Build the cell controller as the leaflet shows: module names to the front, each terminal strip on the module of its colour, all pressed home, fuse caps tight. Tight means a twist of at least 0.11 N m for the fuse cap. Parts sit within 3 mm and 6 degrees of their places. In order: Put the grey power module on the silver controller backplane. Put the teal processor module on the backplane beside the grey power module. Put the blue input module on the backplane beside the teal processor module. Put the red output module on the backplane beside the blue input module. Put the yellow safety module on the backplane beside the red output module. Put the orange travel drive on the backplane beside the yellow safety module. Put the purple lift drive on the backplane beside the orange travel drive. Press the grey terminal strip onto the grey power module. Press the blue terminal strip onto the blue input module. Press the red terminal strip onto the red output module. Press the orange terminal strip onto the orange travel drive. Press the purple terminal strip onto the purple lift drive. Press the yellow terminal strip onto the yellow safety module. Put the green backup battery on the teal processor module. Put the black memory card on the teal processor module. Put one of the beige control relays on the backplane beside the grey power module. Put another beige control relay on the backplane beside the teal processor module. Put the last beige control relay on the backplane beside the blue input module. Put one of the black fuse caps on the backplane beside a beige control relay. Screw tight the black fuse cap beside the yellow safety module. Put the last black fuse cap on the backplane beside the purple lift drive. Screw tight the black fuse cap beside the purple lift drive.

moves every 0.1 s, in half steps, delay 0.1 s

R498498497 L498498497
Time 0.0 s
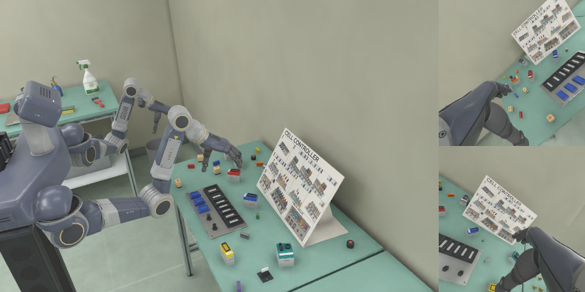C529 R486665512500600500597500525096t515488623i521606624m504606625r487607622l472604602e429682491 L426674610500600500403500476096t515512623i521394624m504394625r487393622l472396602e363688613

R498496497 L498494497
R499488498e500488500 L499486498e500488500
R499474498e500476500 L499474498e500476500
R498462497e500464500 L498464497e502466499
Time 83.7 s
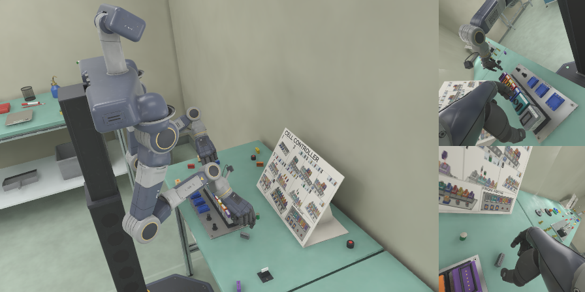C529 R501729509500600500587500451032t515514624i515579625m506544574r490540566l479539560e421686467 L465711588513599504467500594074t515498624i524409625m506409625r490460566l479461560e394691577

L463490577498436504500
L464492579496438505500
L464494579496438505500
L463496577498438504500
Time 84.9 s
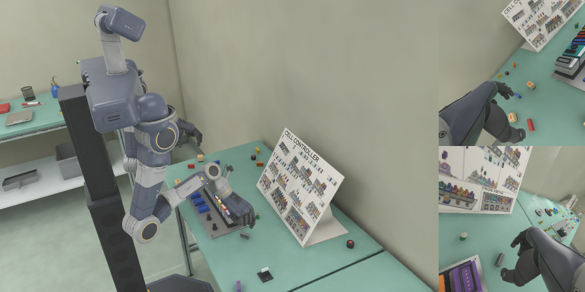C529 R501729510500600500587500451032t515514624i515579625m506544574r490540566l479539560e421686467 L443708636500600501401500485074t515498624i524409625m506409625r490460566l479461560e396690570

L476500545499478498500
L486500525500490500500
L496500508
hold
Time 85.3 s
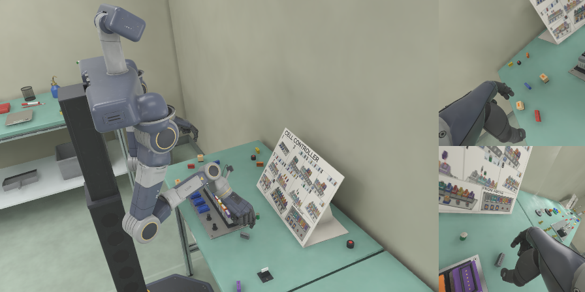C529 R501729510500600500587500451032t515514624i515579625m506544574r490540566l479539560e421686467 L439709644500600499405500469074t515498624i524409625m506409625r490460566l479461560e399691573

hold
hold
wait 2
R500500497 L500500497
hold
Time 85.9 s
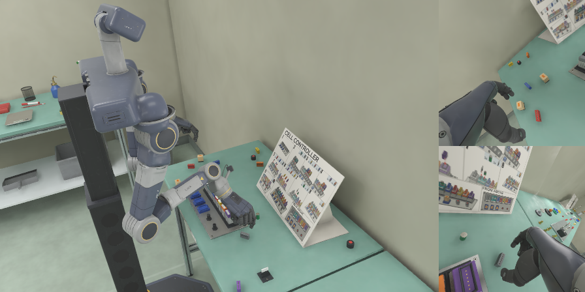C529 R501729509500600500587500451032t515514624i515579625m506544574r490540566l479539560e421686467 L439709644500600500405500470074t515498624i524409625m506409625r490460566l479461560e399691573

hold
hold
R500524497
R503548498
R502556499
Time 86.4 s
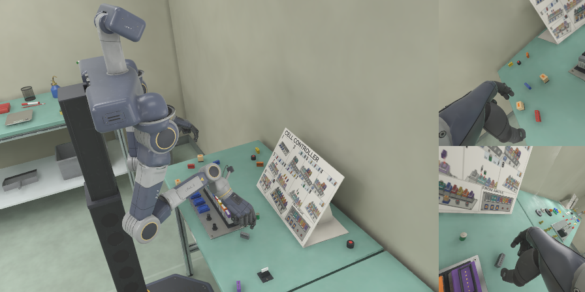C529 R501733509500600500587500451032t515514624i515579625m506544574r490540566l479539560e421686467 L439709644500600500405500470074t515498624i524409625m506409625r490460566l479461560e399691573

R500548500500500500500
R499528498
hold
hold
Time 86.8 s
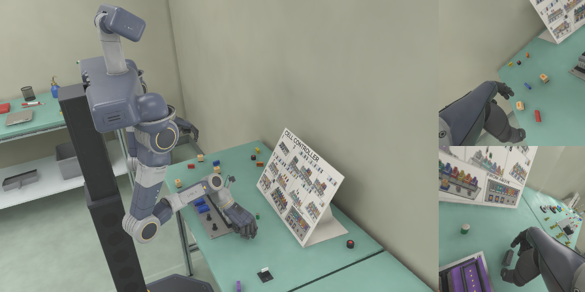C529 R502741509500600500587500451032t515514624i515579625m506544574r490540566l479539560e421686467 L439709644500600500405500470074t515498624i524409625m506409625r490460566l479461560e399691573

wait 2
Rt500509500i500492500
Rt500513500i500489500
Rt500512500i500489500
Rt500501500i500499500
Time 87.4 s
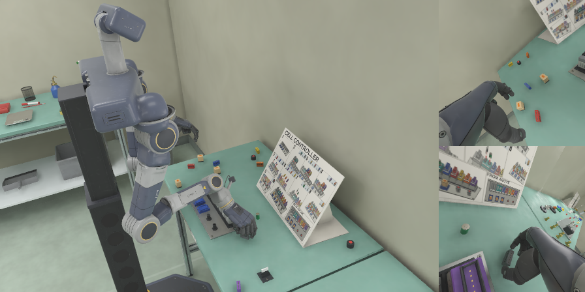C529 R501741509500600500587500451019t515523624i515571625m506544574r490540566l479539560e421686467 L439709644500600500405500470074t515498624i524409625m506409625r490460566l479461560e399691573

Rt501506498i501493498m500500498r500500498l500500498
Rt501515496i502485496m500500497r500500497
Rt501519495i502481495m500500497r500500497l501500497
Rm500500497r500500497
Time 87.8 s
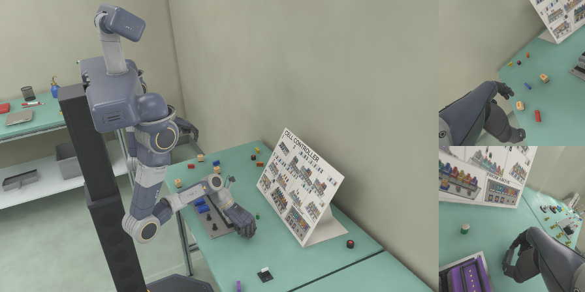C529 R501741509500600500587500451017t515525624i516569625m506544572r490540564l479539558e421686467 L439709644500600500405500470074t515498624i524409625m506409625r490460566l479461560e399691573

Rt502520495i502481495m500500497r500500497l501501498
Rm500500497r500500497l500500498
Rm500500497r500500497l500500498
Rm500500497r500500497l500500498
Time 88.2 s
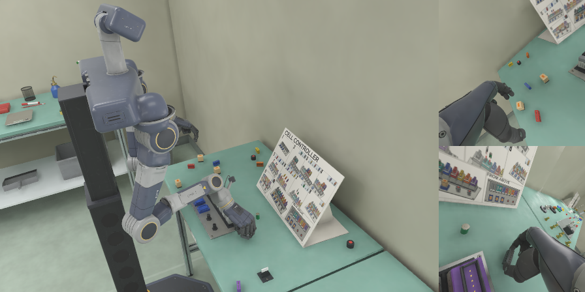C529 R501741509500600500587500451016t515526624i515569625m506544569r490540561l479540555e421686467 L439709644500600500405500470074t515498624i524409625m506409625r490460566l479461560e399691573

hold
R497488500i503480494m500500497r500501498l500501498
R498468501
R493442510500496500500
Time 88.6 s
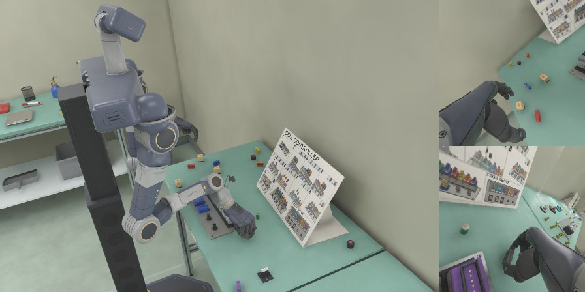C529 R501739509500600500587500451016t515526624i515569625m506544565r490540558l479540553e421686467 L439709644500600500405500470074t515498624i524409625m506409625r490460566l479461560e399691573

R486422525500490500500m500501498r499501499l500501499
R479416543500480500500
R474422559500472500500
R469434573500468500500r500501499l500500499
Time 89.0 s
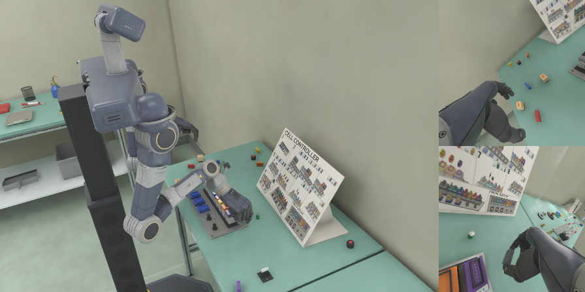C529 R498723516500600500592500461016t515526624i515569625m506545562r490541557l478542552e424687467 L439709644500600500405500470074t515498624i524409625m506409625r490460566l479461560e399691573

R465446583500468500500
R462458590500468500500
R462470593500468500500
R460480594500468500500
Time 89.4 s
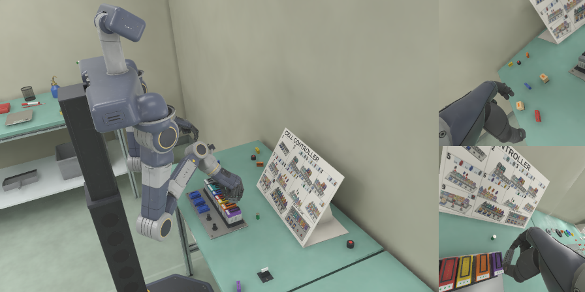C529 R492712532501600500598499481016t515526624i515569625m506545562r490542556l478542551e432689472 L439709644500600500405500470074t515498624i524409625m506409625r490460566l479461560e399691573

R458486595500466500500
R458494595500466500500
R460500597503468500500
R460506597503468500500
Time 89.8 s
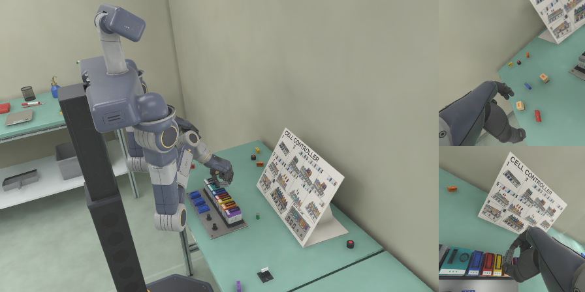C529 R482710556501600499600499509016t515526624i515569625m506545562r490542556l478542551e445691485 L439709644500600500405500470074t515498624i524409625m506409625r490460566l479461560e399691573

R457514596501466502500
R459524592500468500500
R465530583502472499500
R470534564503478500500 L498498497
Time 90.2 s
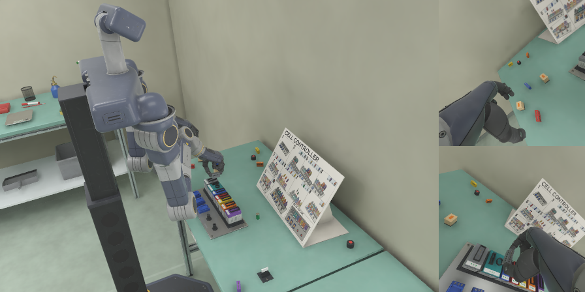C529 R474714577502600499595499532016t515526624i515569625m506545562r490542556l478542551e452690496 L439709644500600500405500470074t515498624i524409625m506409625r490460566l479461560e399691573

R480536540
R490530520
hold
R499502498
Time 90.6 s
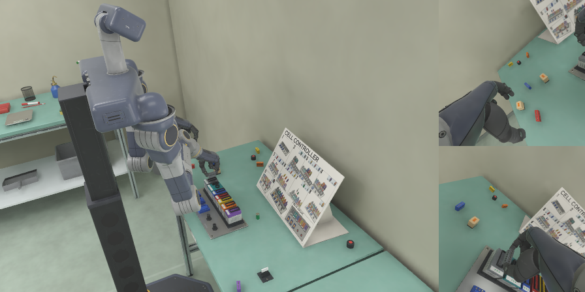C529 R470720586501600500592499539016t515526624i515569625m506545562r490542556l478542551e453690499 L439709644500600500405500470074t515498624i524409625m506409625r490460566l479461560e399691573

hold
hold
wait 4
R499498496
hold
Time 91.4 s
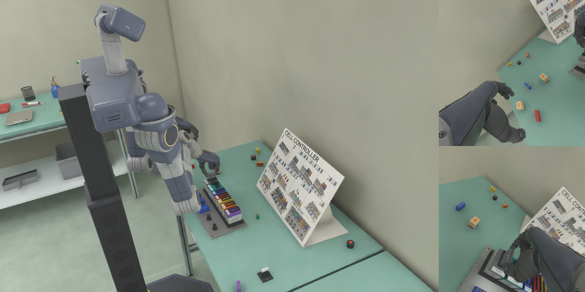C529 R470720586501600501592499539016t515526624i515569625m506545562r490542556l478542551e453690499 L439709644500600500405500470074t515498624i524409625m506409625r490460566l479461560e399691573

hold
hold
R499506498500498500500
R499510498
R499512498
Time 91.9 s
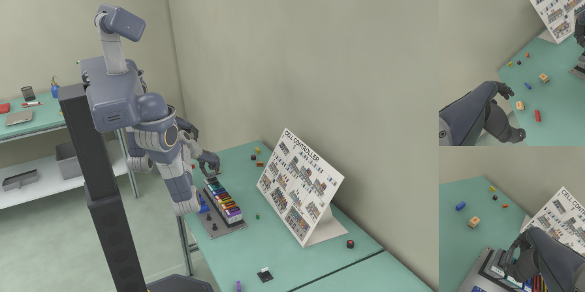C529 R470721585501600500592499539016t515526624i515569625m506545562r490542556l478542551e453690498 L439709644500600500405500470074t515498624i524409625m506409625r490460566l479461560e399691573

R499510498
R499510498
R499512498
R499514496
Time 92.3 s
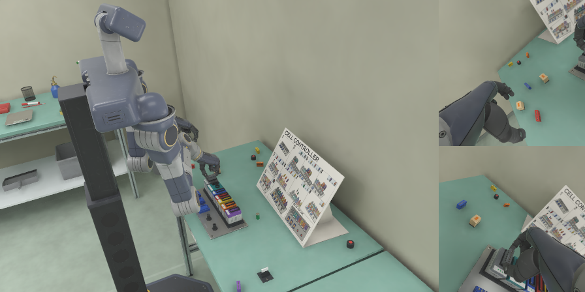C529 R470723586501600501592499540017t515525624i515568625m506545562r490542556l478542551e452690498 L439709644500600500405500470074t515498624i524409625m506409625r490460566l479461560e399691573

R499512496
R499512496
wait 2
Li499499500m500501500
Lt500503501i498495501m499512498
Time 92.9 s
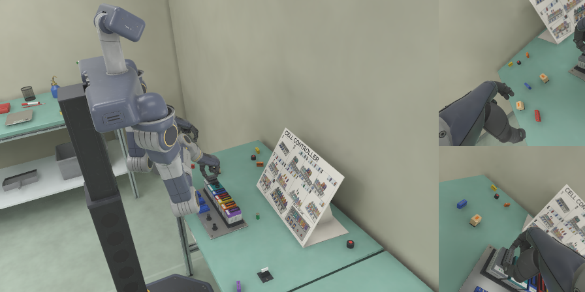C529 R470724586501600501592498540016t515525624i515568625m506545562r490542556l478542551e452690497 L439709644500600500405500470074t515498624i524409625m506409625r490460566l479461560e399691573

Lt500509500i495491500m498532484
Lt500512499i493489498m499543463
Lt501510499i494492498m501532458
Lt500506499
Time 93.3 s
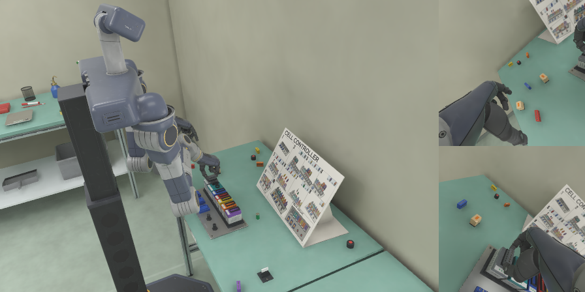C529 R470724586501600501592498540016t515525624i515568625m506545562r490542556l478542551e452690497 L439709644500600500405500470070t515510624i517396624m505453590r490460566l479461560e399691573

hold
Lm500501494
Lm500500495
R499510496t500510498i501490498 L509502498500498500500t500492501i499508501
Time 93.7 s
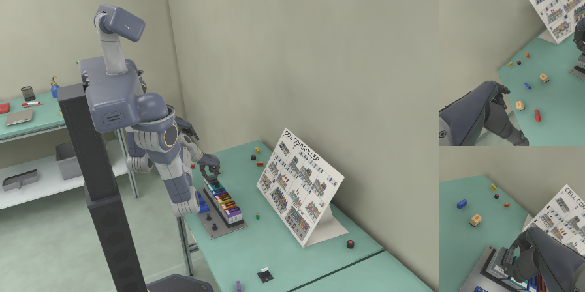C529 R470724586501600501592498540016t515525624i515568625m506545562r490542556l478542551e452690497 L439709644500600500405500470072t515512623i516395624m506457576r490460566l479461560e399691573

R499506496t500501500i500499500 L529508499500496500500t500489501i499511501
R499502496t500498500i500501500 L550518498500492500500t500487501i500513501
R500500497t500497500i500502500 L569526496502488499500t500488500i500513500
R501486492t500496500i500503500 L581534495502486499500t500488500i500513500
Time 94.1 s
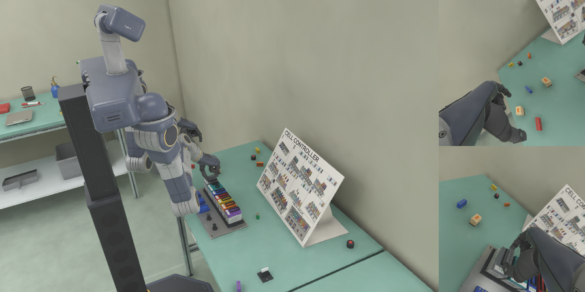C529 R470724586501600500592499539019t515523624i515570625m506545562r490542556l478542551e452690498 L447712644500600499406500465052t515499624i515408625m506456574r490460566l479461560e398691573

R504464482t500492500i500508500m500499503r500499502l500499501 L582542494500484500500t500492500i500505500
R512450462t500492500m500499507r500497503l501497503 L578546495502484499500t500488500i501510500m500500499r500500499l500500499
R524452435500498500500m500498507r500499506l501498505 L572550497502486499500t500498500i500503500m501500500r500501500l501500500
R534458415t500498500i500502500m500499507r500500504 L558546497502488499500i500501500
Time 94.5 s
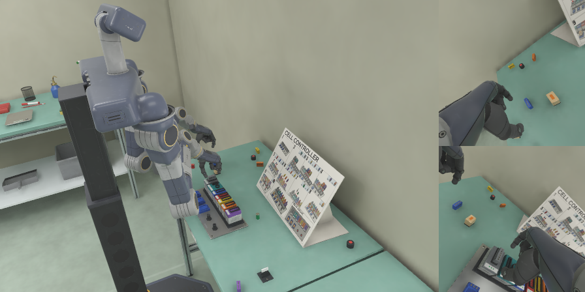C529 R473715578501600501592499540031t515515624i515578625m506543568r490540560l478539554e450691492 L467723643500600499411500454032t515486625i515422625m506456574r490460566l479461559e397691575

R537466405500498500500m500500505r500500503 L539540496502492499500t501487498i501514498m500500499r500500499l500500499
R538472403r500500502l500500502 L522528496502496499500t500498500i499500500m500500501r500499500l500501500
R539478402500498500500m500501502r500500502 L509512498502498499500i500497500
R539482402r500500502l500500502 Lm500500501r500500501l500500501
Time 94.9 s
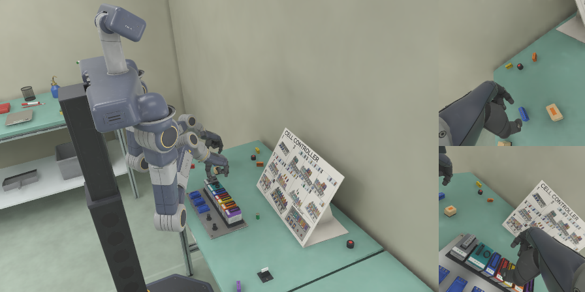C529 R481710560501600501591499541032t515514624i515579625m506543573r490540563l478539557e442691480 L473729643500600500413500451025t516481624i515426625m507456574r490460566l479461559e397691576

R536484401499498498500r500500502 Li500497500
R536486401r500500502l501500502e442480451
R538488400498498501500e444478462
R538490400r500500501
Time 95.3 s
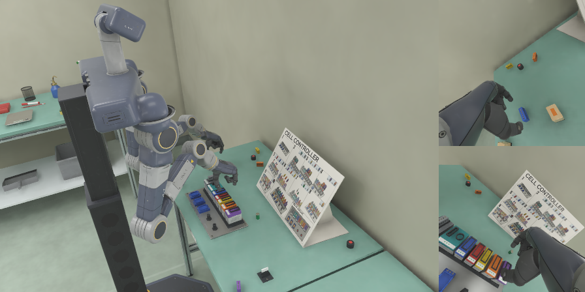C529 R489706538501600501590499543032t515514624i515579625m506544574r490540565l479539559e427688467 L473729643500600500413500451032t515485624i515421625m506456574r490460566l478461560e397691576

R540492399500498500500
R538494400
R536496401499498498500
R538502403499496498500
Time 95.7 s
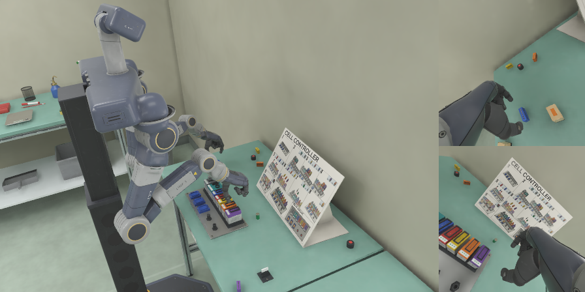C529 R499705514500600500590500544032t515514624i515579625m506544574r490540566l479539559e413682465 L473729643500600500413500451032t515485624i515421625m506456574r490460566l478461560e397691576

R540508403
R542514405500498500500
R538518407
R531520420500498500500
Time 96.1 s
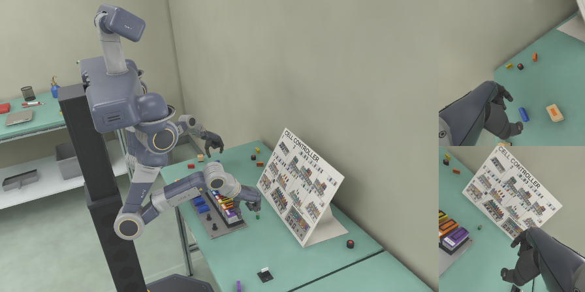C529 R508708493500600501589500546032t515514624i515579625m506544574r490540566l479539559e414684472 L473729643500600500413500451032t515485624i515421625m506456574r490460566l478461560e397691576

R520522440
R513516463
R505506484
hold
